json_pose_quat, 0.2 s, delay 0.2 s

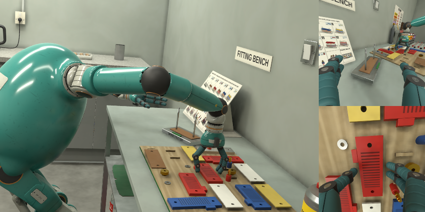R 460 -528 29, 0 0 -100, 94 -35 0, 66, tips 0 -42 146, 12 41 147, -12 41 147. L 559 19 129, 42 -90 -9, -91 -42 0, 126, tips 0 75 145, 12 -74 147, -12 -74 147. Base. Camera -479 -1547 583, 54 80 -24, 84 -53 11
{"right": {"position": [0.460, -0.528, 0.029], "rotation": [0.001, 0.821, 0.571, 0.000], "gripper": 0.066, "thumb": [0.000, -0.042, 0.146], "index": [0.012, 0.041, 0.147], "middle": [-0.012, 0.041, 0.147]}, "left": {"position": [0.559, 0.019, 0.129], "rotation": [0.364, 0.620, -0.398, 0.570], "gripper": 0.126, "thumb": [0.000, 0.075, 0.145], "index": [0.012, -0.074, 0.147], "middle": [-0.012, -0.074, 0.147]}, "base": [0.000, 0.000, 0.000]}

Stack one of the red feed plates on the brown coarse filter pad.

{"right": {"position": [0.460, -0.528, 0.026], "gripper": 0.065, "thumb": [0.000, -0.041, 0.146]}}
